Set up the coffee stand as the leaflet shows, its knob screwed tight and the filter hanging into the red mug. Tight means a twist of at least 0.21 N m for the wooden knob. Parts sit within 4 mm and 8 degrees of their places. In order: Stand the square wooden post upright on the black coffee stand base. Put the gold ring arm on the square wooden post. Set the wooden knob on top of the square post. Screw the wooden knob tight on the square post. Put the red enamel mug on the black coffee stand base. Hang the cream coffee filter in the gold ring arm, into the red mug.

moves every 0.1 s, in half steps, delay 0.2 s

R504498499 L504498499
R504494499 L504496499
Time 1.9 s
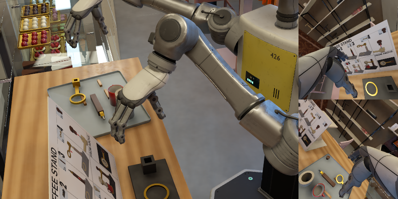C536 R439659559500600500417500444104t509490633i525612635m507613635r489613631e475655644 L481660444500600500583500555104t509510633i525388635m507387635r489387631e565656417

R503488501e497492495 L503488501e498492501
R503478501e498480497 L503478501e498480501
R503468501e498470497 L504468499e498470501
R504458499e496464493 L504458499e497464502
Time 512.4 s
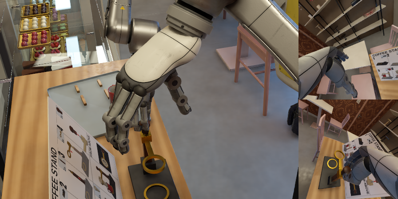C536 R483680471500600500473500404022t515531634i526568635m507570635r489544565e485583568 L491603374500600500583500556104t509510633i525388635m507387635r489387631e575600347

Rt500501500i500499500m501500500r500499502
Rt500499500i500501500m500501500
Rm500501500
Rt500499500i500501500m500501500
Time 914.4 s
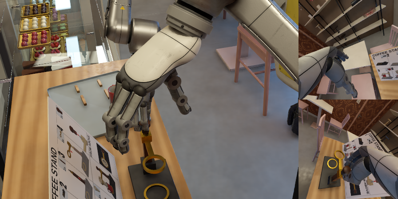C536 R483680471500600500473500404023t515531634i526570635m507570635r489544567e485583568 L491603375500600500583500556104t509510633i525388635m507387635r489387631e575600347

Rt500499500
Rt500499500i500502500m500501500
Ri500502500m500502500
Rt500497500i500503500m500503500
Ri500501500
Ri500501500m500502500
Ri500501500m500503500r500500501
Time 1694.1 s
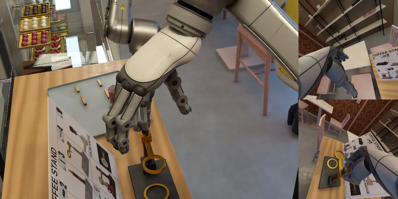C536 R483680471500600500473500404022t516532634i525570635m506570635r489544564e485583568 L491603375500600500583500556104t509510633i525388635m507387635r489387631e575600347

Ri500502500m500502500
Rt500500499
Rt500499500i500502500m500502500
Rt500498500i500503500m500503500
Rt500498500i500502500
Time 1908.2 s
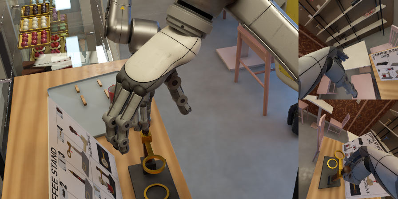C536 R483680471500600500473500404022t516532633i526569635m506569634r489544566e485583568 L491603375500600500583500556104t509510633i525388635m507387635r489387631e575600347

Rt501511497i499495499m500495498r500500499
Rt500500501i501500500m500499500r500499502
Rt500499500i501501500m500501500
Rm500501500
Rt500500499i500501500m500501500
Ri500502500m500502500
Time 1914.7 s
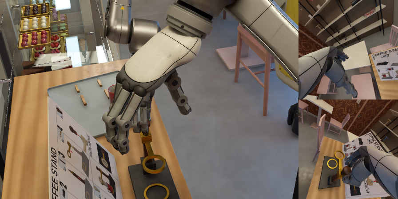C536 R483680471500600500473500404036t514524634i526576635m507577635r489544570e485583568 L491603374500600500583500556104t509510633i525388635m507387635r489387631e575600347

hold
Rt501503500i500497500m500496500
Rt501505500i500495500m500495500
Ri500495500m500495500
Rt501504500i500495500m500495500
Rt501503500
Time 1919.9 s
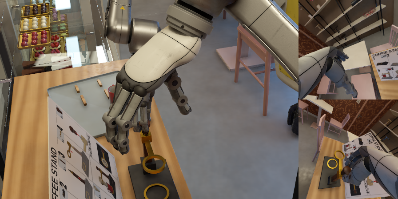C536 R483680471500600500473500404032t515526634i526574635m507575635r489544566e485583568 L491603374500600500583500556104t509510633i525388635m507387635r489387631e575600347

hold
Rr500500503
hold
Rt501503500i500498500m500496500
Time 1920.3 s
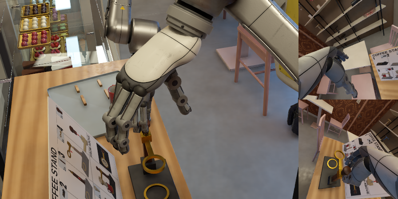C536 R483680471500600500473500404035t514525634i526576635m507577635r489543571e485583568 L491603374500600500583500556104t509510633i525388635m507387635r489387631e575600347

Rt501505500i500497500m500495500
Ri500497500m500495500
Rt501504500i500497500m500495500
Rt500499500i500497500
Ri500497501m500499500
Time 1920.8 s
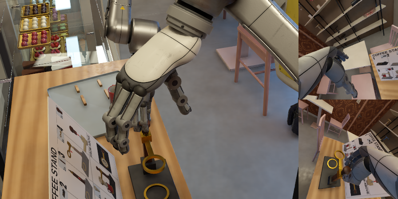C536 R483680471500600500473500404027t515529634i526573635m507571635r489544571e485583568 L491603375500600500583500556104t509510633i525388635m507387635r489387631e575600347

Rt500501500i500499501
Rt501508498i499499499m500496498r500500499
Rt501512497i499497498m500494497r500500497
Rt501511498m500494498
Rt501512497i500496499m500493498r500500497
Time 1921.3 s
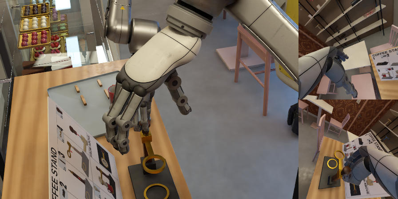C536 R483680471500600500473500404024t515530634i525570635m507570635r489544571e485583568 L491603374500600500583500556104t509510633i525388635m507387635r489387631e575600347

Rt500506499i500498500m500497499r500500499
Rt500499500i500501500m500500499r500500502
Rm500501500
Rt500499500i500501500m500501500
Rt500499500i500501500m500501500
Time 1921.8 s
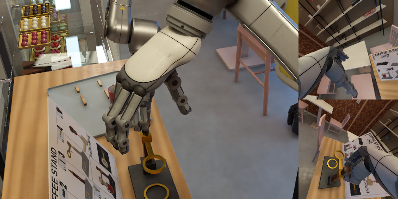C536 R483680471500600500473500404025t515530634i525571635m507570635r489544569e485583568 L491603375500600500583500556104t509510633i525388635m507387635r489387631e575600347

Rt500499500i500502500m500502500
Rt500497500i500503500m500503500
Ri500502500
Rm500503500
Ri500502500m500503500r500500501
Rt500499500i500502501
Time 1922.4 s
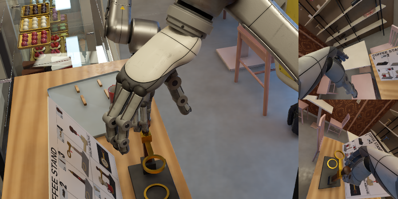C536 R483680471500600500473500404032t515526634i525574635m507575635r489544570e485583568 L491603374500600500583500556104t509510633i525388635m507387635r489387631e575600347

hold
Rr500500501
Ri500501500
Rt501503500i500496500m500497500
Rt501504500i500494500m500495500
Rt501504500
Rt501504500i500496500m500495500
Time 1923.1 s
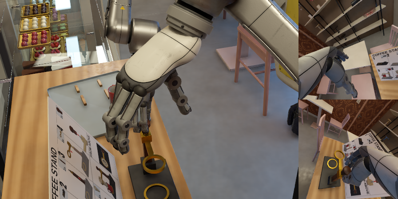C536 R483680471500600500473500404032t515527634i525574636m507575635r489544571e485583568 L491603374500600500583500556104t509510633i525388635m507387635r489387631e575600347

hold
Rt500507499i500495499m500497499r500500499
Rt501515496i499491497m500494497r500500497
Rt502522493i498489496m499491496
Rt501519494m499492497r500500497
Rt501519494i498489497m500491497r500500497
Rt501519494i499489497r500500497
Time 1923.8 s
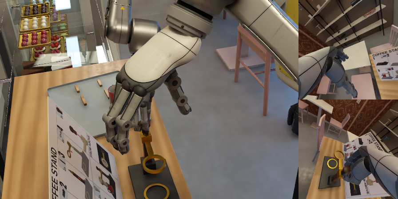C536 R483680471500600500473500404022t515531634i525569635m506569634r489544568e485583568 L491603375500600500583500556104t509510633i525388635m507387635r489387631e575600347

Rt501518494m500492497r500500497
Rt501517495i499490497r500501497
Rt500509498i499495499m500496499r500500499
Rt500501500i499500500m501500500r500500502
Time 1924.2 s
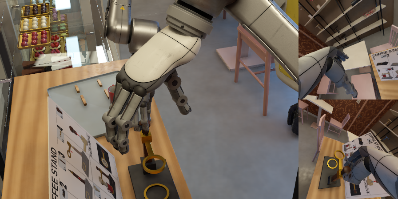C536 R483680471500600500473500404022t515531634i526568635m507569635r489544565e485583568 L491603375500600500583500556104t509510633i525388635m507387635r489387631e575600347

Rt500499500i499501500m500501500
hold
Ri500501500m500501500
Rt500499500i500501500m500501500
Rt499496500i500506500m500505500
Rt499495500i500506500m500506500r500499502
Rm500504500r500499504
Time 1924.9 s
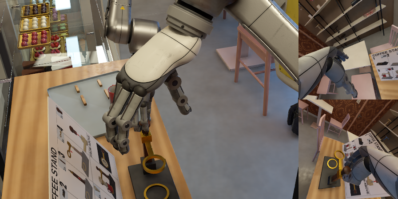C536 R483680471500600500473500404028t515528634i525572636m507572635r489544566e485583568 L491603374500600500583500556104t509510633i525388635m507387635r489387631e575600347

Rt500499500
Rr500500503
hold
hold
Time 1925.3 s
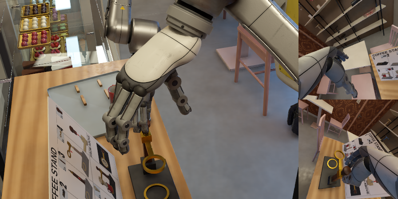C536 R483680471500600500473500404036t514525634i525577636m507576635r489543571e485583568 L491603374500600500583500556104t509510633i525388635m507387635r489387631e575600347

hold
Rt501503500i500496500m500497500
Rt501505500i500494500m500496500
Ri500494500m500496500
Rt501504500i500495499m500496500
Rt500501500m500496500
Rt500505499i500497499m500498499r500500499
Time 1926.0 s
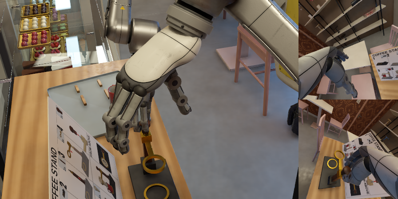C536 R483680471500600500473500404028t515529634i525571636m507573635r489543571e485583568 L491603374500600500583500556104t509510633i525388635m507387635r489387631e575600347

Rt501513496i499494498m500496498r500500497
Rt502521494i499490498m499493497
Rt502520494i498490497r500500497
Rt501520494i498489497m500491497r500500497
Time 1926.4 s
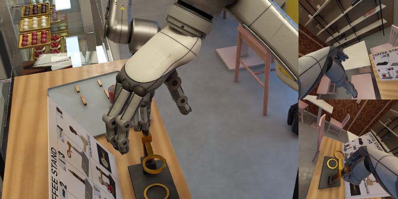C536 R483680471500600500473500404022t515531634i526569635m507570634r489543569e485583568 L491603375500600500583500556104t509510633i525388635m507387635r489387631e575600347

Rt501520494i498488497m500491497r500500497
Rt501520494m500492497r500500497
Rt501519494i499489497r500501497
Rt501510498i499495499m500496499r500500499
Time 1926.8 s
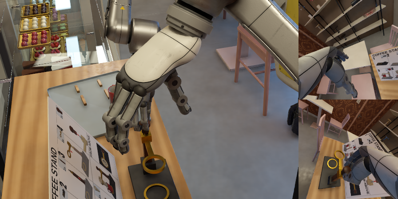C536 R483680471500600500473500404022t515531634i526568635m507569634r489543566e485583568 L491603375500600500583500556104t509510633i525388635m507387635r489387631e575600347

Rt500501500i499500500m501500500r500500502
Rt500499500i499501500m500501500
Ri500501500
Ri500501500m500501500
Rt500500499i500501500m500501500
Rt499496500i500506500m500505500
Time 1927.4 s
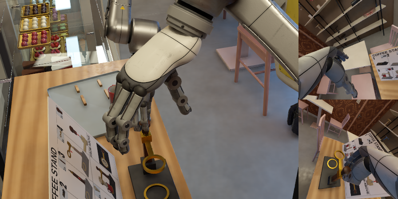C536 R483680471500600500473500404026t515529634i526570636m507571635r489543566e485583568 L491603374500600500583500556104t509510633i525388635m507387635r489387631e575600347

Rt499495500m500506500r500500502
Rm500504500r500500504
Rt500499500r500500504
Rr500500503
hold
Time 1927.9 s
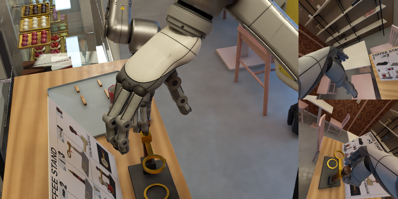C536 R483680471500600500473500404036t514524634i526576636m507576635r489543570e485583568 L491603374500600500583500556104t509510633i525388635m507387635r489387631e575600347

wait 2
Rt500503500i500495499m500497500
Rt501504500i500493499m500496500
Ri500494500
Rt501503500i500497500m500496500
Rt500503500m500496500
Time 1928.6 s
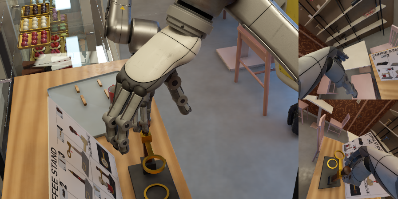C536 R483680471500600500473500404028t515528634i526571635m507573635r489543571e485583568 L491603374500600500583500556104t509510633i525388635m507387635r489387631e575600347

Rt500499500m500499500
Rt500506499i499496499m500499499r500500499
Rt501514496i499492498m500495498r500500497
Rt502521494i499489497m500492497
Rt501515496i499491498m500494498r500500497
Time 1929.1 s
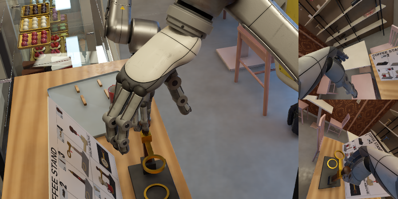C536 R483680471500600500473500404024t515529634i525569635m507571635r489543570e485583568 L491603374500600500583500556104t509510633i525388635m507387635r489387631e575600347

Rt501515496m500494498r500500497
Rt501515496r500500497
Rt501515496r500500497
Rt501515496r500501497
Rt501514496r500501497
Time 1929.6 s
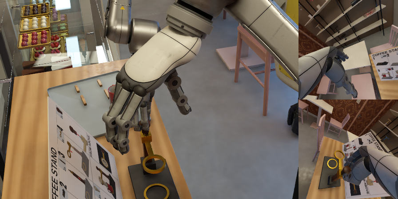C536 R483680471500600500473500404022t515531634i526568635m507569634r489543566e485583568 L491603375500600500583500556104t509510633i525388635m507387635r489387631e575600347

Rt500507498i499496499m500497499r500500499
Rt500501500i500499500m500499500r500499502
Rt500499500i500501500m500501500
hold
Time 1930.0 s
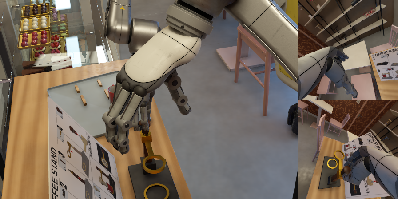C536 R483680471500600500473500404023t515530634i526568636m507570634r489544563e485583568 L491603374500600500583500556104t509510633i525388635m507387635r489387631e575600347

Rt500499500i500501500m500501500
Ri500501500m500502500
Rt499496500i500505500m500505500
Rt499496500i500507500m500506500r500500503
Rm500504501r500500505
Rt500499500r500500505
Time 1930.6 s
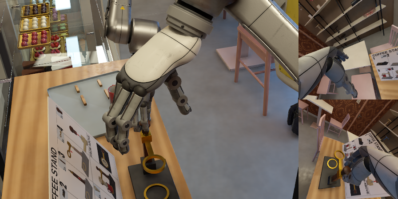C536 R483680471500600500473500404031t515527634i526572636m507574635r489543565e485583568 L491603374500600500583500556104t509510633i525388635m507387635r489387631e575600347

hold
Rr500500502
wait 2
Rt500503501i500495500m500496500
Rt501504501i500494500m500494500
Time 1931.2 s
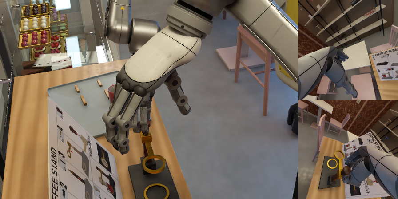C536 R483680471500600500473500404036t514525634i526577636m507577636r489543571e485583568 L491603374500600500583500556104t509510633i525388635m507387635r489387631e575600347

Rt501505500i500494500
Rt501506500i500495500m500495500
Rt501507498i499496499m500497499r500500499
Rt501515496i499493498m500493497r500500497
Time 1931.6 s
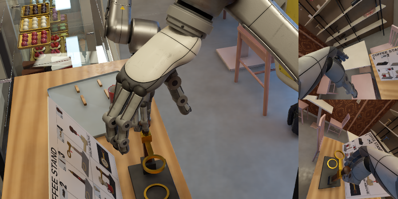C536 R483680471500600500473500404026t515529635i526570636m507571636r489543571e485583568 L491603375500600500583500556104t509510633i525388635m507387635r489387631e575600347

Rt502521494i498491497m499491496
Rt501518495m499492497r500500497
Rt501517495r500500497
Rt501515496i499492498r500500497
Rt501514496i499493498m500494498r500500497
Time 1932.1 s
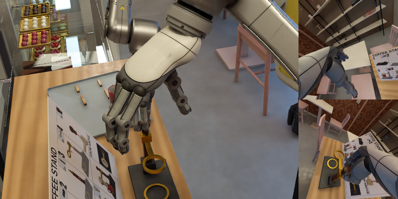C536 R483680471500600500473500404022t515531634i525569635m506570635r489543568e485583568 L491603375500600500583500556104t509510633i525388635m507387635r489387631e575600347

Rt500507498i500496499m500497499r500500499
Rt500501500i499500500m500499500r500500502
Rt500499500i500501500m500501500
hold
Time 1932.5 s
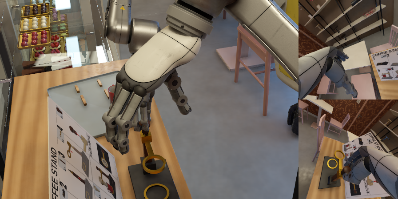C536 R483680471500600500473500404023t515530634i526569635m506570635r489543565e485583568 L491603374500600500583500556104t509510633i525388635m507387635r489387631e575600347

Ri500501500m500501500
Rt500500499i500502500m500502500
Rt499496500i500505500m500505500
Rt499495500i500506500m500505500r500500502
Ri500504500r500500503
Rt500498500r500500503
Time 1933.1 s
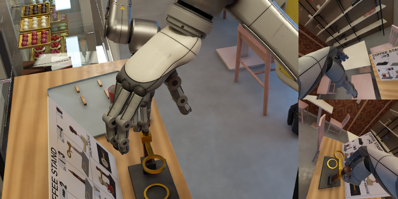C536 R483680471500600500473500404033t515526634i526575636m506575635r489543568e485583568 L491603374500600500583500556104t509510633i525388635m507387635r489387631e575600347

Rr500500502
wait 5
Rt501504500i500496500m501496500
Rt501505500i500494500m501495500
Rt501505500m500495500
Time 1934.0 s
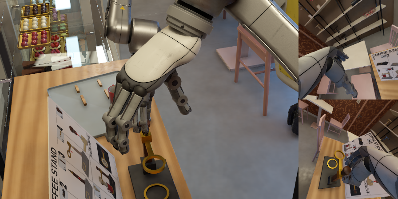C536 R483680471500600500473500404036t514524634i526576636m506576635r489543571e485583568 L491603374500600500583500556104t509510633i525388635m507387635r489387631e575600347

Rt501504500i500496500m500495500
Rt501504500m500497500
Rt500508498i499496499m500496498
Rt501516495i499492497m499493496r500500497
Rt502520494i499490497m499491496
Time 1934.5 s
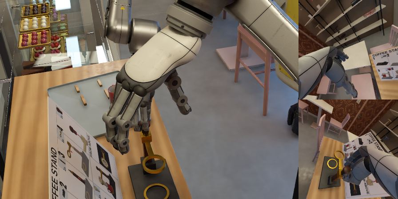C536 R483680471500600500473500404024t515530634i526570636m507570636r489543571e485583568 L491603375500600500583500556104t509510633i525388635m507387635r489387631e575600347

Rt501515496i499493498m500493498r500500497
Rt501513496r500500497
Rt501513496r500500497
Rt500512497m500494498r500500497
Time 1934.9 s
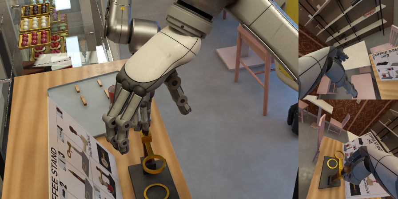C536 R483680471500600500473500404022t515531634i526569635m507569635r489543568e485583568 L491603375500600500583500556104t509510633i525388635m507387635r489387631e575600347

Rt500512497r500501497
Rt500506499i500497499m500497499r500500499
Rt500501500i500501500m500500501r500500502
Rt500499500m500501500
Ri500501500
